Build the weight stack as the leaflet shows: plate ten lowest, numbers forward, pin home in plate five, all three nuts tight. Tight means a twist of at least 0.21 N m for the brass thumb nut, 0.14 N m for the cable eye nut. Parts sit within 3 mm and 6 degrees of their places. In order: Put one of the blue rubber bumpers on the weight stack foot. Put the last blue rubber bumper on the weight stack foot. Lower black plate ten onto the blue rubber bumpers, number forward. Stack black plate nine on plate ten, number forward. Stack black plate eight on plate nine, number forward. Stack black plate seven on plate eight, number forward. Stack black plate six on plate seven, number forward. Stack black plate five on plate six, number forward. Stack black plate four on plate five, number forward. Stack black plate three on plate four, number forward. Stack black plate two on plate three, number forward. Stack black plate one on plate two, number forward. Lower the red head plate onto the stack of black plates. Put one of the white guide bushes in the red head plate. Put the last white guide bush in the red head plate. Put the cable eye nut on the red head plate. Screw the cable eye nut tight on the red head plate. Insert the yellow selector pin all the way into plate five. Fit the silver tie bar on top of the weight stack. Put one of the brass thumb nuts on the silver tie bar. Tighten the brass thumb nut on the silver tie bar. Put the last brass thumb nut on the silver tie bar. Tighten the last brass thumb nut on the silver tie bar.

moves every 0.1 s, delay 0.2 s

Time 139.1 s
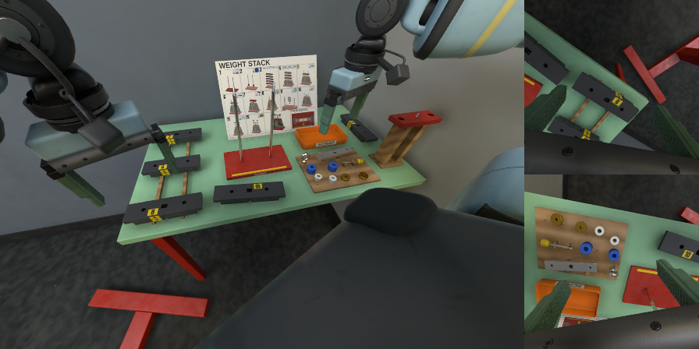C548 R547562352500600500419500442110e613510311 L444561301500600500419500442110e398527242 E464548

hold
E507499
E527496
E555492
E587487
E615482
E638479
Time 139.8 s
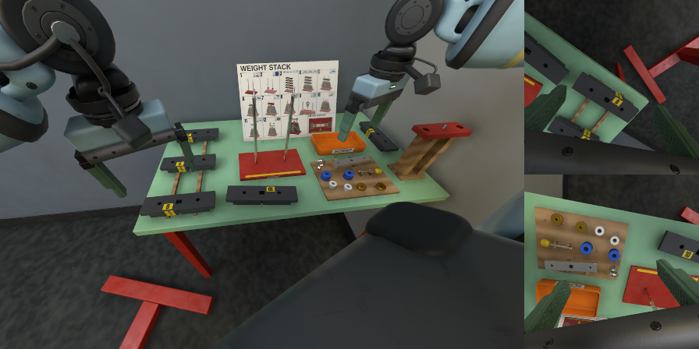C546 R563562343500600500411500453110e622510294 L454561307500600500411500454110e401527255 E472547

E653477
E659476
E657476
E645478
E626481
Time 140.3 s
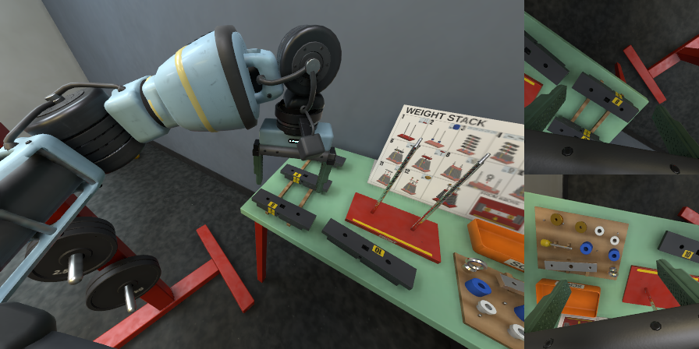C540 R622565265500600500404500528110e630513188 L519563315500600500404500528110e444529315 E516540

E599485
E567489
hold
hold
hold
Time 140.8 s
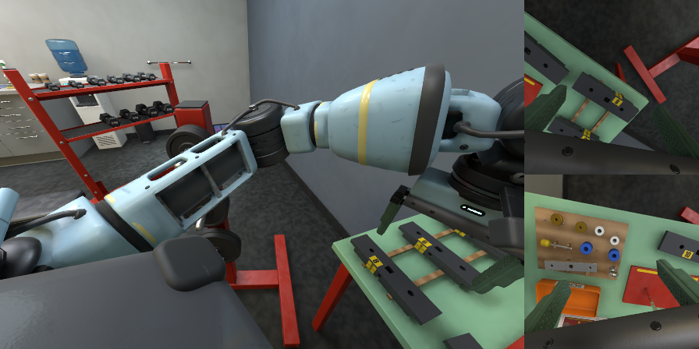C534 R620567189500600500436500577110e584514121 L562565288500600500436500577110e500531329 E550535

hold
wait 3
E494502
E474507
E442514
E408522
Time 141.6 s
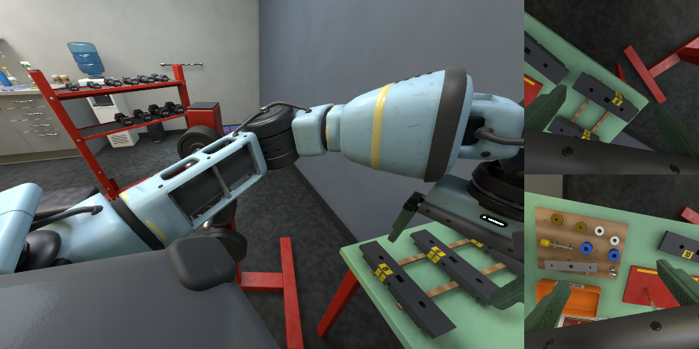C534 R619567187500600500437500578110e582514119 L563565287500600500437500578110e502531329 E551535

E381529
E365533
E362534
E372531
E396525
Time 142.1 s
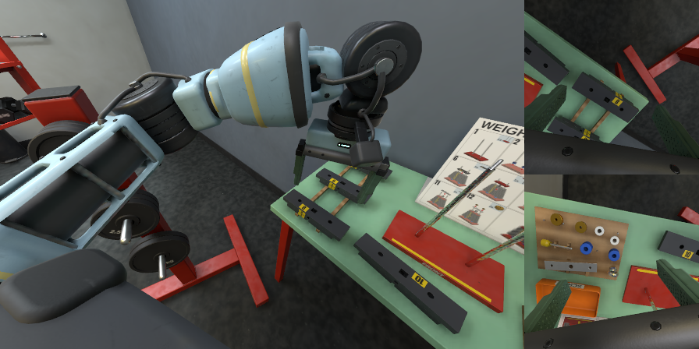C542 R624564258500600500406500534110e627512181 L524563314500600500406500534110e449529318 E519542

E431517
hold
hold
hold
hold
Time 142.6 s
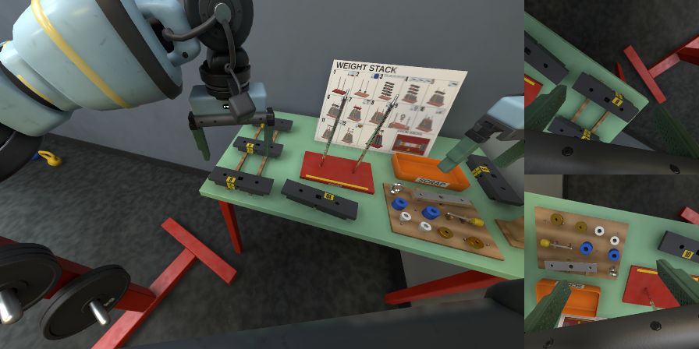C548 R600562312500600500401500489110e636510244 L485561319500600500401500489110e416526290 E494549

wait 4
R501500500500499500500
R503501500501497500500
R504502501502496499500e501500496
R506502501502494498500e500497495
R507502501502492498500e501498494
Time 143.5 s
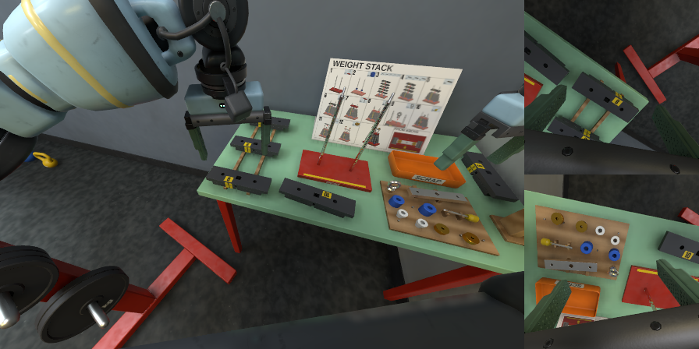C549 R599562313500600500401500486110e637510245 L484561319500600500401500488110e416526289 E493549

R509503501503490498500e502500493
R511504502504489498500e502500492
R512505502504487497500e502501492
R512506501504485497500e502501490
R513506501504484496500e503502489
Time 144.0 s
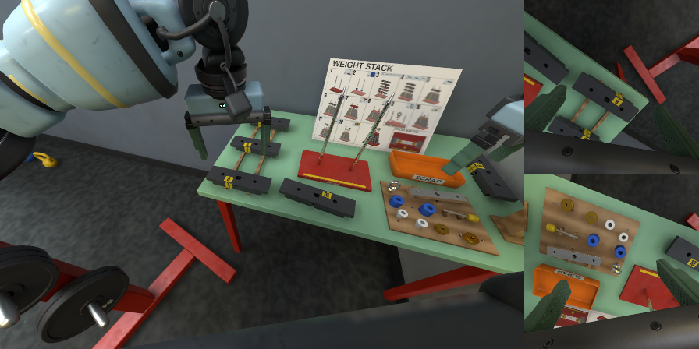C549 R604564313503600506404505471110e637510241 L484561319500600500401500488110e416526289 E493549

R515506501504482495500e503502488
R515507501504481495500e503503488
R515508501504479494500e504505487
R515508501505478494500e504506486
R514509500504477493500
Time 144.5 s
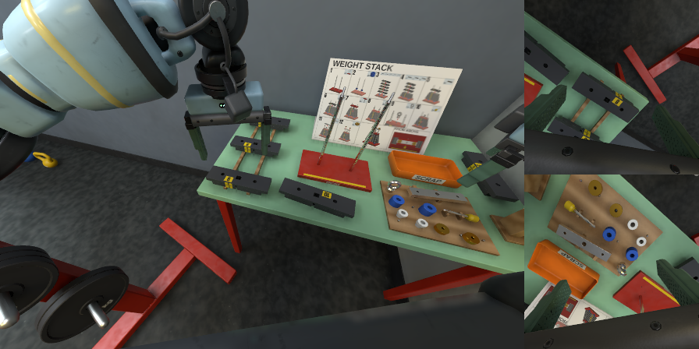C549 R611567314507599515419515443110e639511235 L484560319500600500401500489110e416526289 E493549

R513510500504475492500
R513511500504474492500e504509486
R511512500504474491500e505513486
R509513501504473491500e504512487
R507513501504472490500e503512488
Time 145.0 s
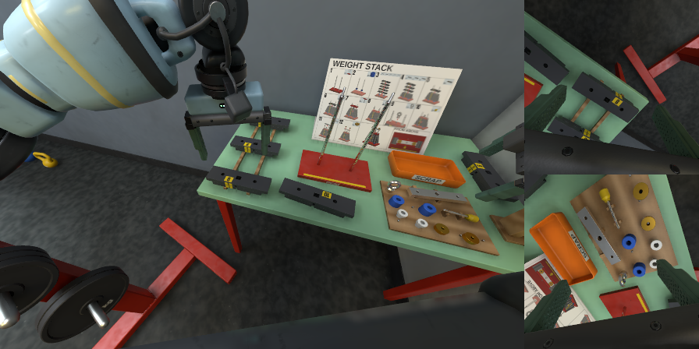C549 R619572314510596527456529415110e641515227 L484561319500600500401500488110e416527289 E493549

R505513501504471490500e503513488
R502514501504471490500e503514489
R500514502504471489500e503515491
R497513502504471488500e503515491
R495513503504471488500e503516492
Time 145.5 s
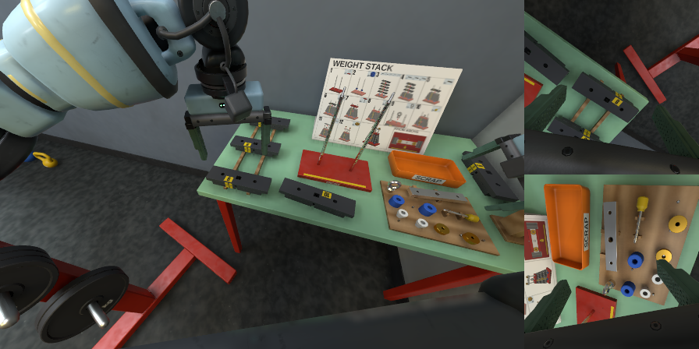C549 R622580315509591540511539408110e643522221 L484560319500600500401500489110e416526289 E493549

R493513503505471488500e502515493
R491512503505472488500e502516493
R489511503505473488500e501514496
R487510504506473488500e501514496
R485509504506474489500e501515497
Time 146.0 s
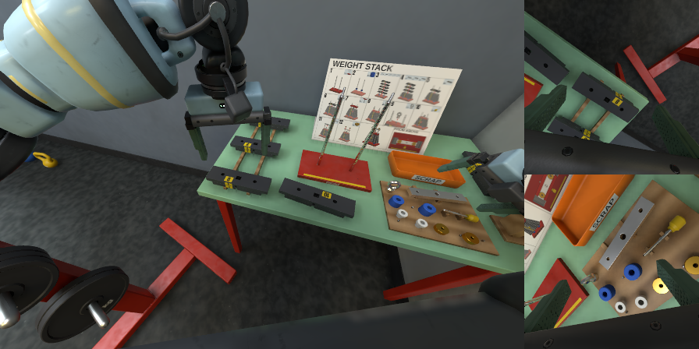C549 R619587316504586551564537433110e644530217 L484561319500600500401500488110e416527289 E493549

R484508504506476489500e501514498
R484507504506477489500e501513498
R484506504507479490500e500512500
R485505504507481490500e500511501
R485504503506482491500e500510501
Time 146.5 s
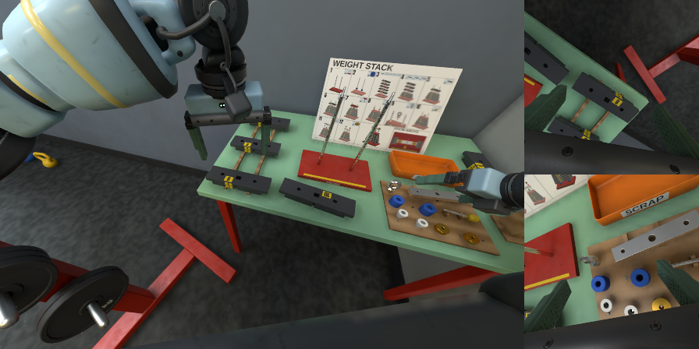C549 R611591319495579561594524475110e645538215 L484560318500600500401500488110e416526289 E493549

R485503502505484492500e500509501
R487502502505486493500e500508500 Le500501501
R488502502505488494500e501506500
R490501502505490495500e501504500
R492502501503492496500e500506500 Le500501501
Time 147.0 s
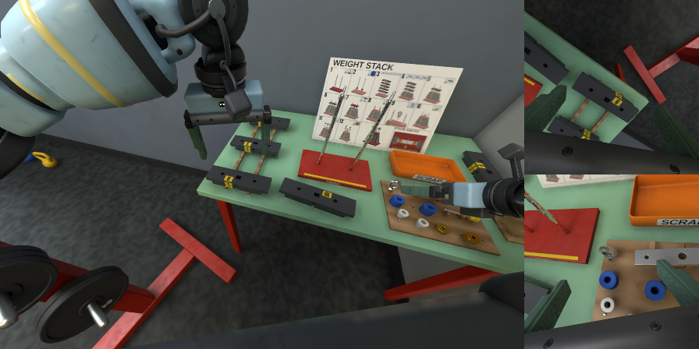C549 R603593320488574566599509509110e645543216 L484560318500600500401500488110e416527289 E493549

R494500501502494497500e500505500
R496500500502496498500
R498501500501498499500
hold
hold
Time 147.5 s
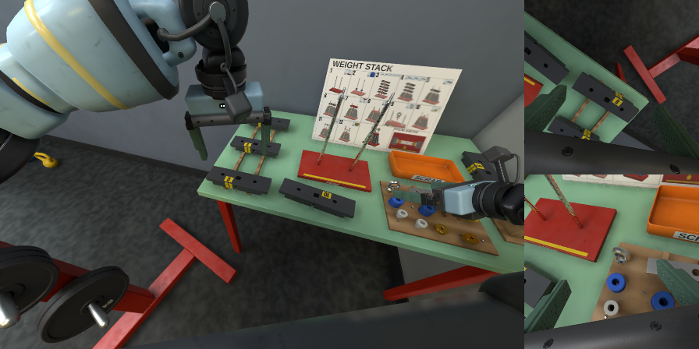C549 R599594321483571569597500523110e645546216 L484561319500600500401500489110e416527289 E493549

hold
R499506501500500500460
R498513502500500500460
R498516503500500500460
R499515503500500500460
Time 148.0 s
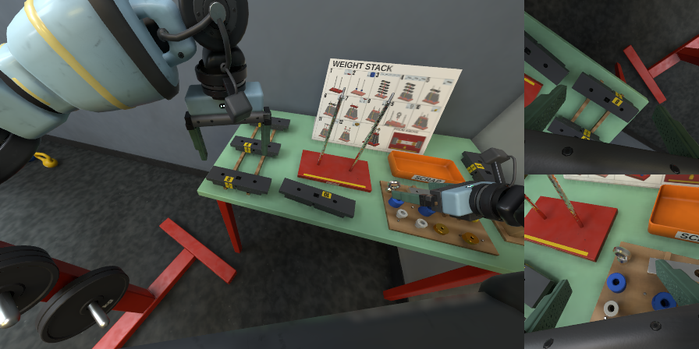C549 R599596322483571569597500524100e645546217 L484561319500600500401500489110e416527289 E493549

R499515503500500500464
R500515503
R500515503
R500514503
R500514503
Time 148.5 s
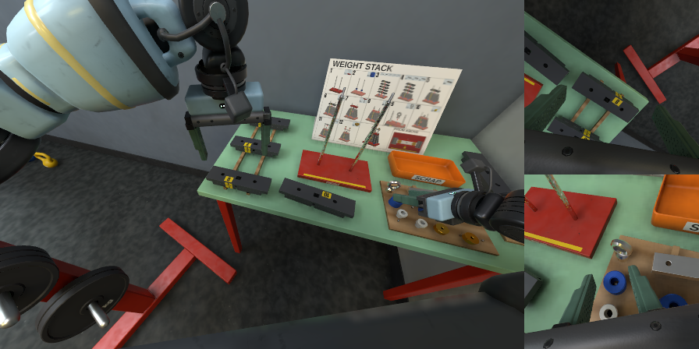C549 R598605323483571569597500524043e645545221 L484561319500600500401500488110e416527289 E493549

R499513503
R499508501
hold
R500500500
R500500500500500500460
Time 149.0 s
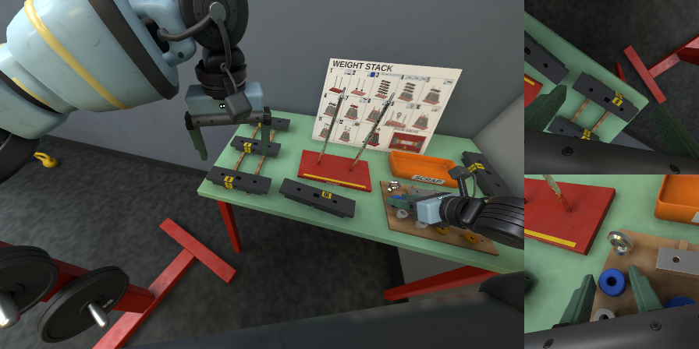C549 R598610324483571569597500524043e645545225 L484561319500600500401500488110e416527289 E493549

R500500500500500500460e499504499
R500500500500500500463
hold
R500498500
R500490501
R499481502
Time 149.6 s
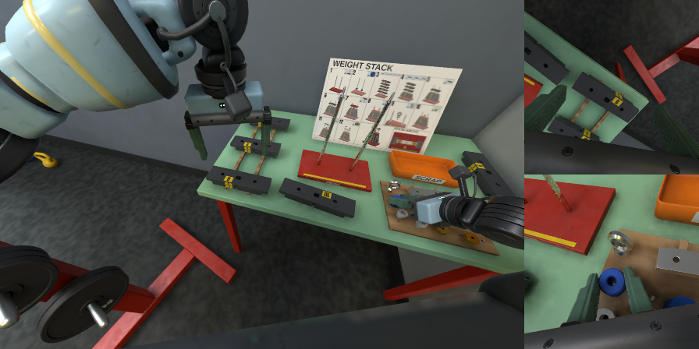C549 R598610324483571569597500524031e645546224 L484560319500600500401500488110e416527289 E493549

R495472504
R490466506
R485466509
R482470511
R484477510
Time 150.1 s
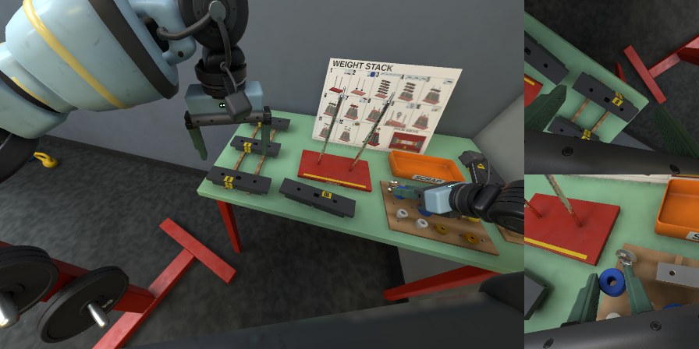C549 R596599326483571569597500524031e645545224 L484560319500600500401500488110e416527289 E493549

R489484508
R494491504
hold
hold
hold
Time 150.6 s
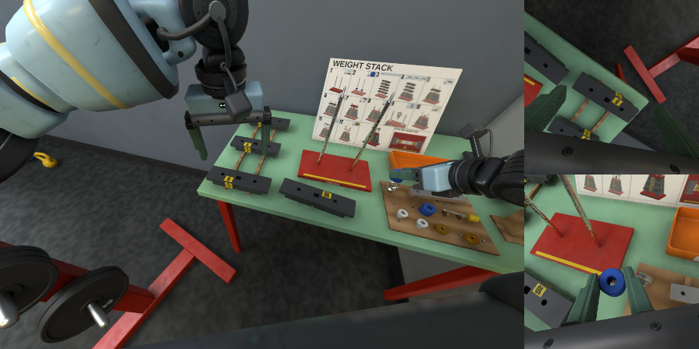C549 R589588330483571569597500524031e645543231 L484560319500600500401500489110e416527289 E493549

R494492504
R486482509
R479472515
R474466519
R472462521
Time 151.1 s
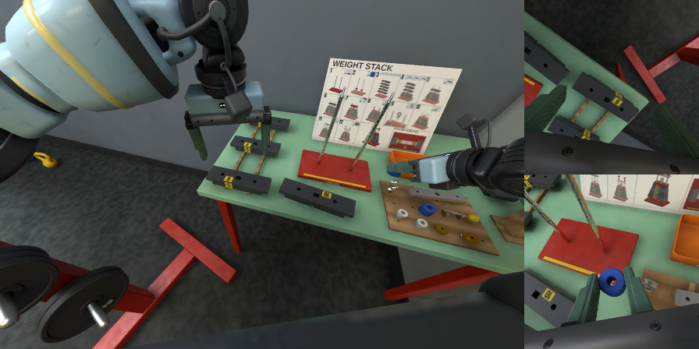C549 R585582333483571569597500524031e644542235 L484560319500600500401500488110e416527289 E493549

R470460521
R470459520
R471458520e482474536
R471459519e480472534
R471460519e478474532
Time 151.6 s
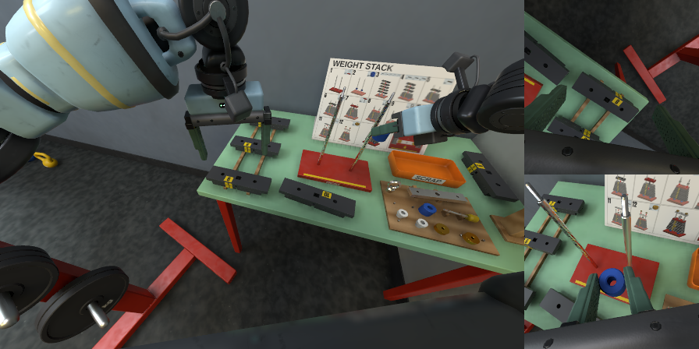C549 R569561344483571569597500524031e639536256 L484560319500600500401500488110e416527289 E493549

R471464519e476476530
R473465519
R478474515
R484485511
R492493506
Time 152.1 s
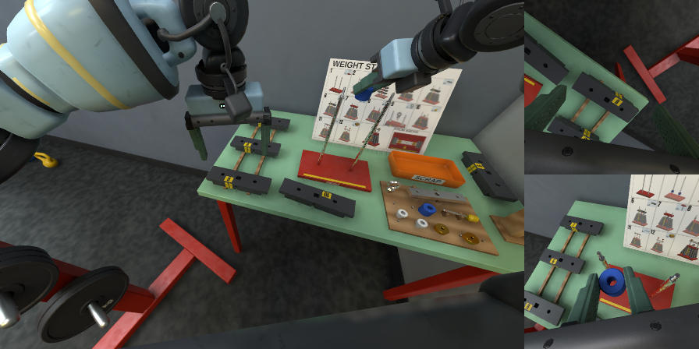C549 R554541354483571569597500524031e626522273 L484561319500600500401500488110e416527289 E493549

hold
R500500500
hold
R500500501
R498500507
R496499513
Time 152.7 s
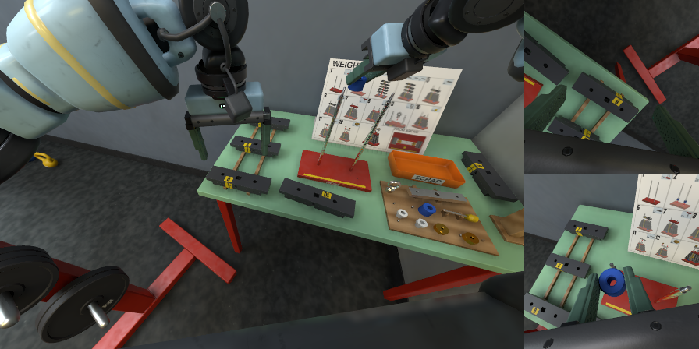C549 R551538357483571569597500524031e622519277 L484561319500600500401500489110e416527289 E493549

R495499515
R496500515
R497504513
R498509509
R499513504
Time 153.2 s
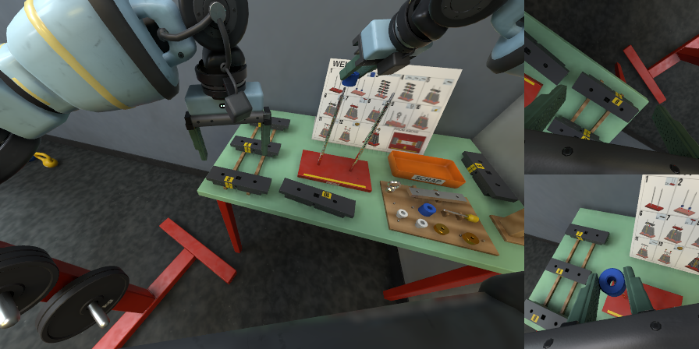C549 R549538364483571569597500524031e619519281 L484561319500600500401500488110e416527289 E493549

R500514501
R500512500
R500510500
R500509500
R501508500
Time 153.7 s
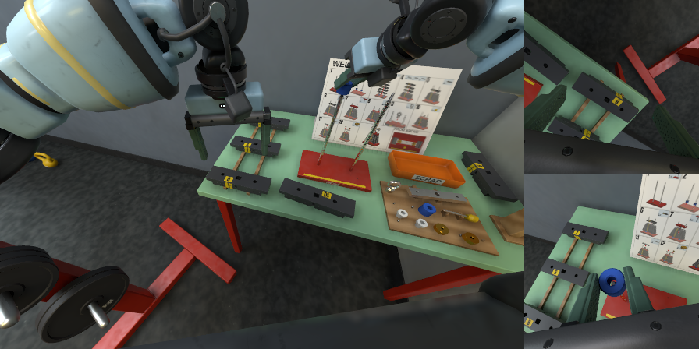C549 R548545365483571569597500524031e618521282 L484561319500600500401500489110e416527289 E493549

R501505500
hold
hold
hold
R500510500e501500499
R500522499
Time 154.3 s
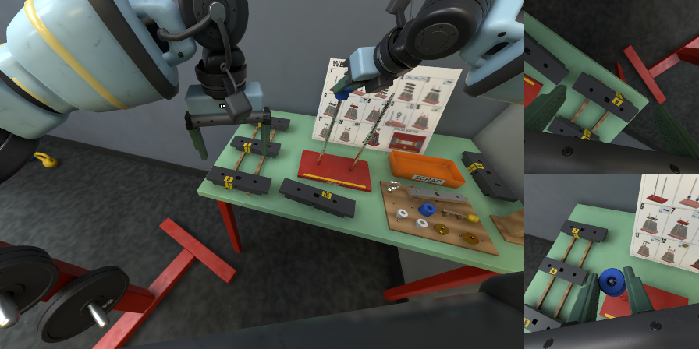C549 R549548365483571569597500524031e619523282 L484561319500600500401500488110e416527289 E493549

R499534500
R500544500
R500548500
R500549501
R500550501e501517502
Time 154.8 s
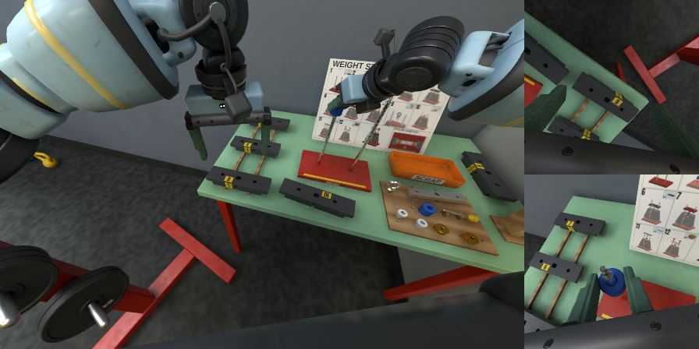C549 R549562365483571569597500524031e620528282 L484561319500600500401500488110e416527289 E493549

R500550501e499516503 Le499501500
R500550501
R500549501
R500545501
R500536501
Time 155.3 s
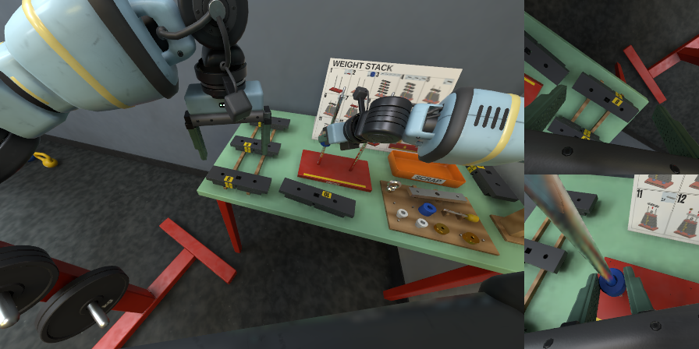C548 R549588365483570569597500524031e620538284 L484560319500600500401500488110e416527289 E493549

R500526501
R500518501
R500513501
R500511501
hold
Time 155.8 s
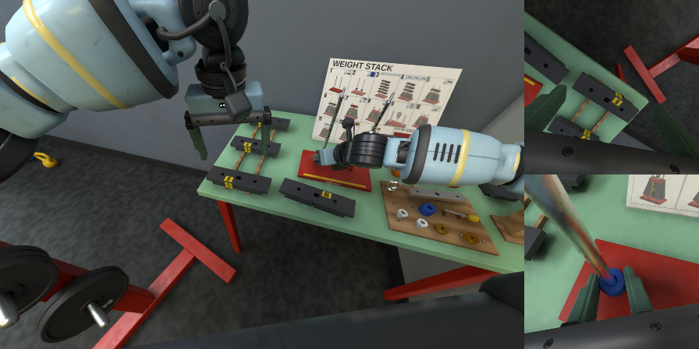C548 R549606365483571569597500524031e619546285 L484560319500600500401500488110e416527289 E493549

R500502501500500500515
R500500501500500500512
hold
hold
hold
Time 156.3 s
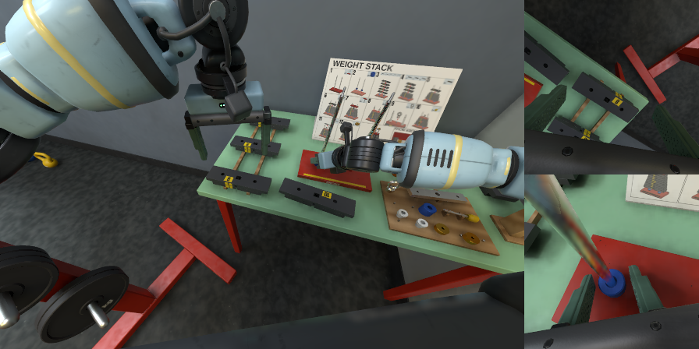C549 R549609365483571569597500524043e618547285 L484560319500600500401500489110e416527289 E493549

hold
R502492492
R507484483
R516478474500501500500
R525476469500502500500
R533479467500503500500
R539485467500504500500
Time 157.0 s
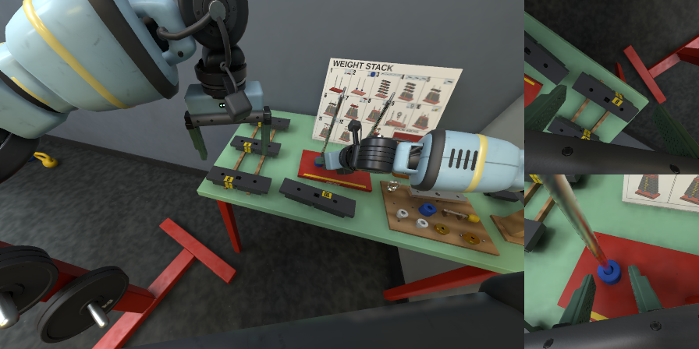C549 R552603359484571569597500523043e624545280 L484560319500600500401500489110e416527289 E493549

R544490469500505500500
R546493471499506500500
R546495472499506500500
R546495472500506500500
R545495472500506500500
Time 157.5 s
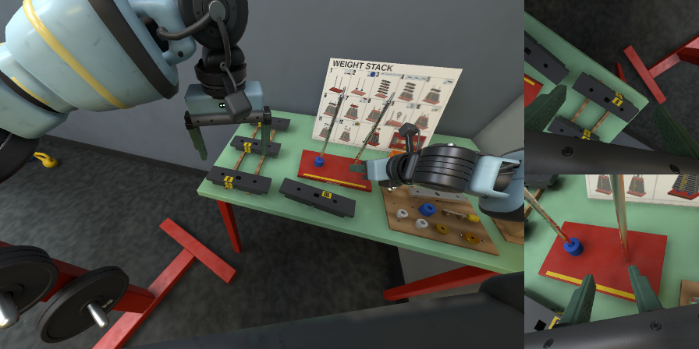C549 R573595341489570570599500515043e639543256 L484560319500600500401500489110e416527289 E493549

R545494472500506500500
R546493472500505499500e504504443 Le500500501
R546493472499505499500e500506443
R545496473499505500500e496505446
R541500475500504500500
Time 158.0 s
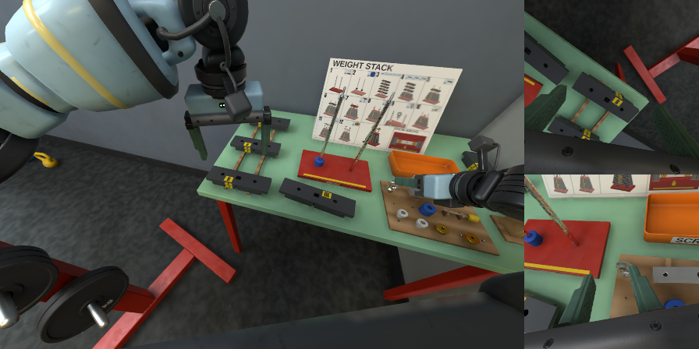C549 R598591326497570571600500504043e645543225 L484560318500600500401500489110e416527289 E493549

R530507481500503500500
R517512489
R507509496
hold
R500500499
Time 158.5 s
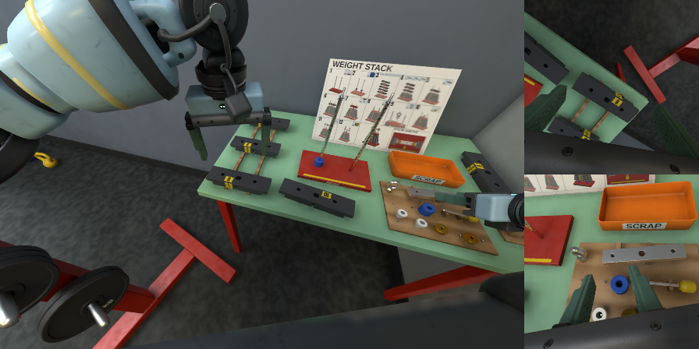C548 R616593314501571571600500498043e643544204 L484561319500600500401500489110e416527289 E493549

hold
R500502500
R500512502
R499523504e502505509
R499529505e503506512
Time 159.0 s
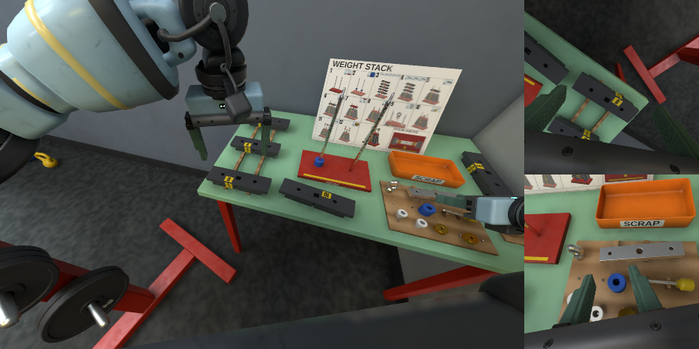C549 R617594314502571571600500498043e643544204 L484561319500600500401500488110e416527289 E493549

R500528505e503505512
R501523505e502504510 Le498497499
R500518504
R500509502
hold
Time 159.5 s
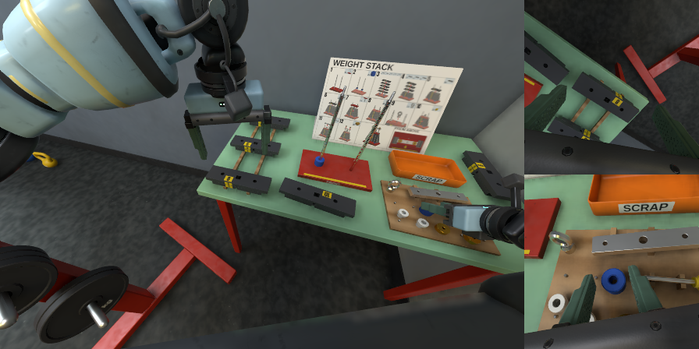C549 R617607316502571571600500498043e644546209 L484560318500600500401500488110e416527289 E493549

hold
R500500500500500500460
R500500500500500500460
R500500500500500500463
hold
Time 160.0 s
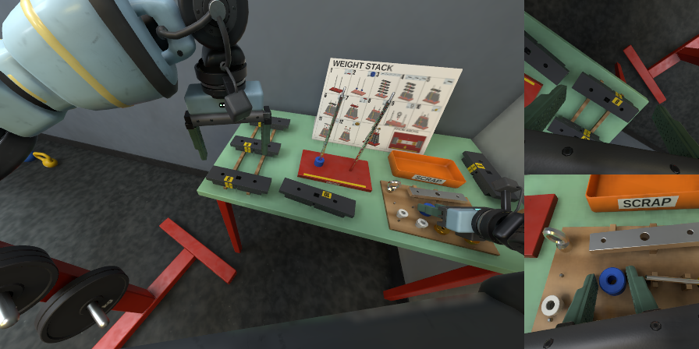C549 R617610317502571571600500498031e644546210 L484560319500600500401500488110e416526289 E493549

R500499500
R499492500
R498483501
R494473504
R490466507e501499502
R486465510
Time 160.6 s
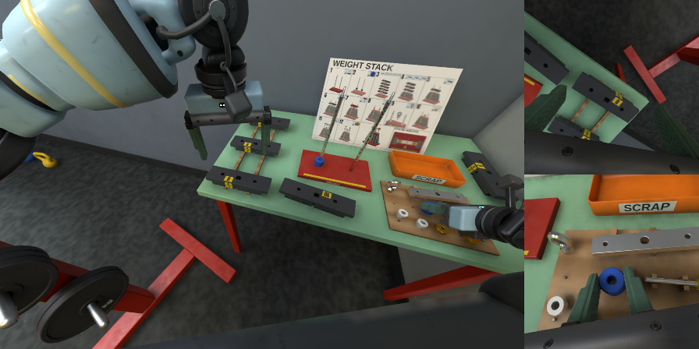C549 R616606317502571571600500498030e644545210 L484560318500600500401500489110e416526289 E493549

R485468513
R487476511
R490484508
R495492504
R499497502
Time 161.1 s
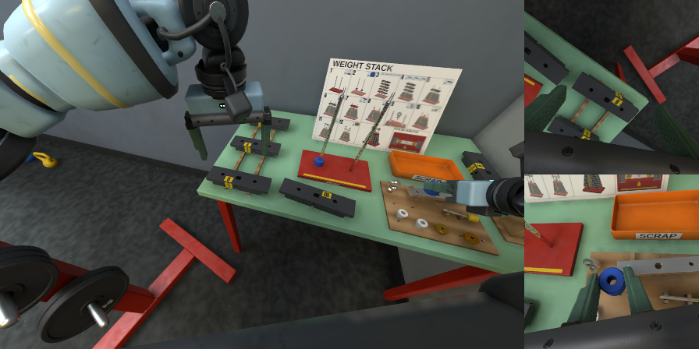C549 R610590322502571571600500498030e645544215 L484561319500600500401500489110e416526289 E493549

hold
R500500500
R499499500
R495492504
R489483508
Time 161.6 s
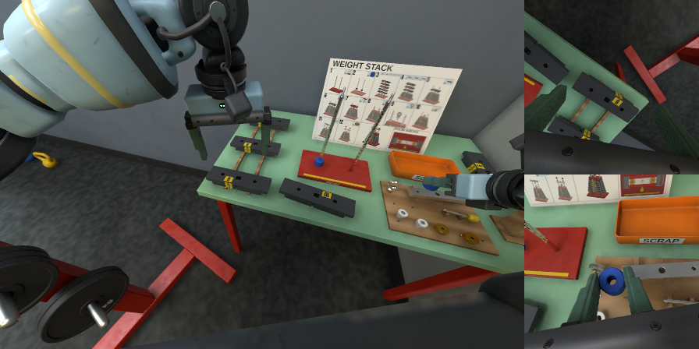C549 R608588323502571571600500498030e645544217 L484561319500600500401500489110e416526289 E493549

R483473513
R478465517
R475460519
R474459519
R474459519
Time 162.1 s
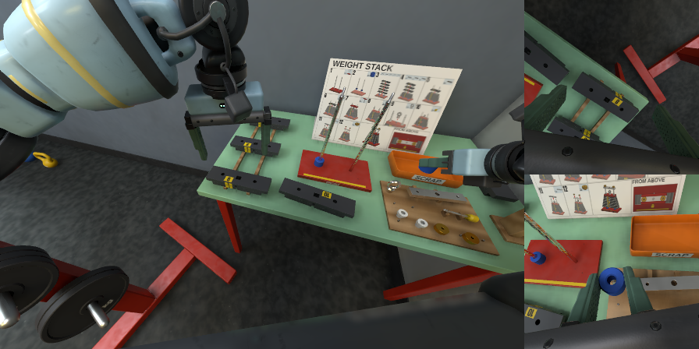C549 R600574330502571571600500498030e645542227 L484561319500600500401500488110e416526289 E493549

R474459519
R475460519
R475461519
R475462519e484477535
R476466517
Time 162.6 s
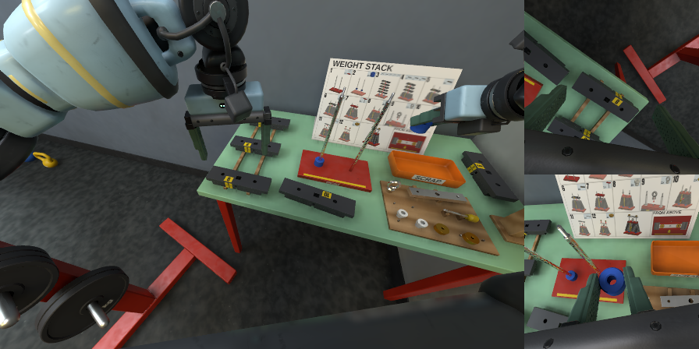C549 R586552340502571571600500498030e641537250 L484561319500600500401500488110e416526289 E493549

R480474514
R484486511
R491494506
hold
hold
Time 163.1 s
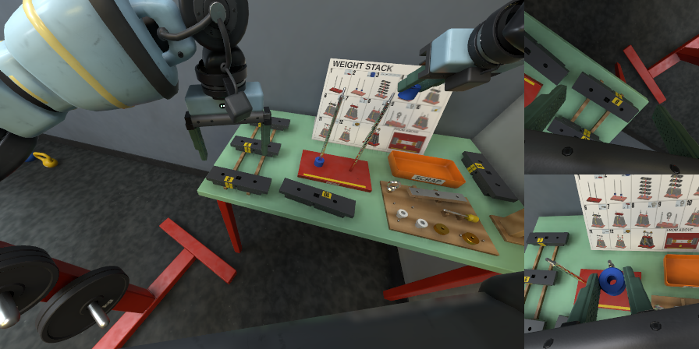C549 R575539348502571570600500498030e633527265 L484561319500600500401500488110e416527289 E493549

hold
R500500507
R500500514
R500500516
R501500515
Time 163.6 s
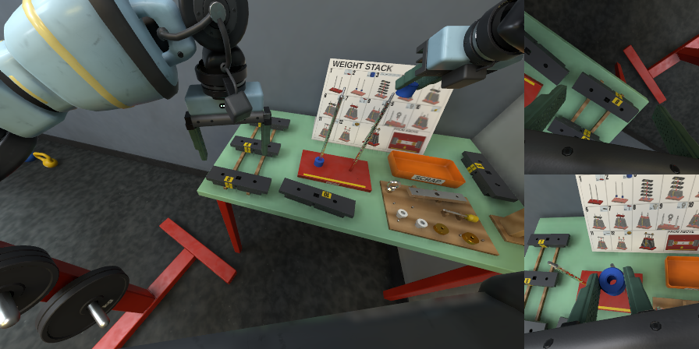C548 R575538350502571571600500498030e632527267 L484561319500600500401500489110e416527289 E493549

R501503513
R500508510
R500512505
R500513501
R500512499500501501500
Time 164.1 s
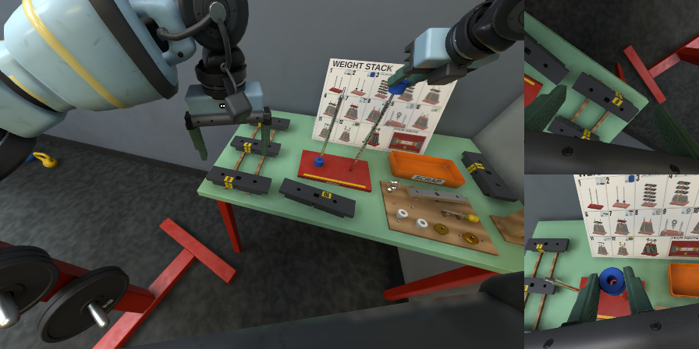C549 R575541357502571571600500498030e630527270 L484561319500600500401500488110e416527289 E493549

R500510499
R500509500500500500500
R500508501
hold
hold
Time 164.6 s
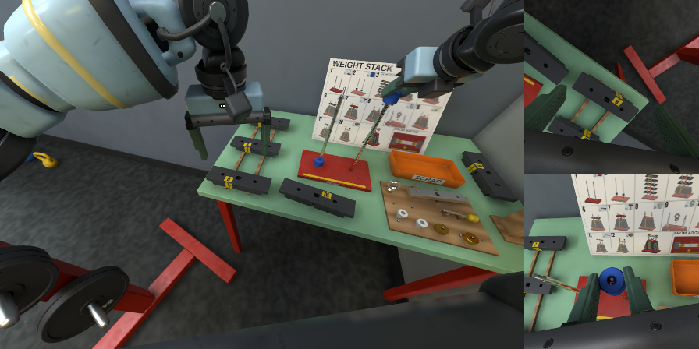C549 R575546357502571571600500497030e631529270 L484561319500600500401500489110e416527289 E493549

hold
R500510500
R499523500
R500535500
R500542500e504510495
